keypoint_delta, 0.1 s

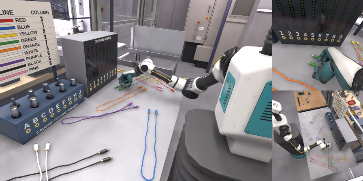R -54 490 934, -33 87 -38, -75 0 66, 10, tips 17 29 106, 17 65 108, 6 44 74, -10 40 66, -21 39 60. Base. Camera 515, 4 48 87, 100 -8 0

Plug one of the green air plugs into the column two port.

R490520489496501503503501497t500500500i500500500m500500500r500499500l499500499
